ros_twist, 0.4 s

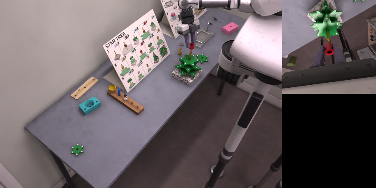R 517 -210 1030, -34 15 -93, -41 -91 0, 25. Base. Camera 112 850 1948, 36 -53 -77, -83 -56 -1

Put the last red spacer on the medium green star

twist: {linear: {x: -0.001, y: 0.000, z: -0.054}, angular: {x: 0.00, y: 0.00, z: 0.00}}
gripper: {position: 0.000}
cmd_vel: {linear: {x: 0.000, y: 0.000}, angular: {z: 0.000}}
